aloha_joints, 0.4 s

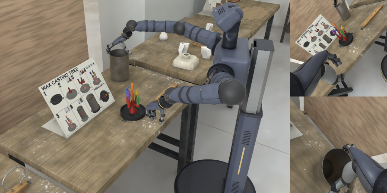R joints 93 37 -90 54 -100 62 -158, 735 -323 981, -9 0 -100, 100 -4 -9, 96, tips 15 -32 109, 21 127 109, 4 129 109, -12 127 107, -29 120 89. L joints 22 118 -38 143 93 -25 5, 341 301 962, 1 0 -100, -82 57 -1, 30, tips 15 -24 124, 24 -69 126, 6 -70 125, -10 -41 66, -21 -39 60. Torso joints 660. Base. Camera 94 1525 1887, 21 -82 -54, -97 -25 0
[0.393, 2.056, -0.662, 2.495, 1.621, -0.437, 0.088, 0.31, 0.015, -0.024, 0.124, 0.024, -0.069, 0.126, 0.006, -0.070, 0.125, -0.010, -0.041, 0.066, -0.021, -0.039, 0.060, 1.615, 0.644, -1.577, 0.942, -1.753, 1.086, -2.760, 1.00, 0.015, -0.032, 0.109, 0.021, 0.127, 0.109, 0.004, 0.129, 0.109, -0.012, 0.127, 0.107, -0.029, 0.120, 0.089, 0.660, 0.000, 0.000, 0.000]

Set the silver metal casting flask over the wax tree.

[0.389, 2.053, -0.657, 2.493, 1.618, -0.441, 0.092, 0.32, 0.015, -0.024, 0.124, 0.024, -0.069, 0.126, 0.006, -0.070, 0.125, -0.010, -0.041, 0.066, -0.021, -0.039, 0.060, 1.607, 0.642, -1.577, 0.935, -1.753, 1.077, -2.764, 1.00, 0.015, -0.030, 0.112, 0.021, 0.125, 0.111, 0.004, 0.128, 0.110, -0.012, 0.123, 0.111, -0.029, 0.120, 0.090, 0.660, 0.000, 0.000, 0.000]
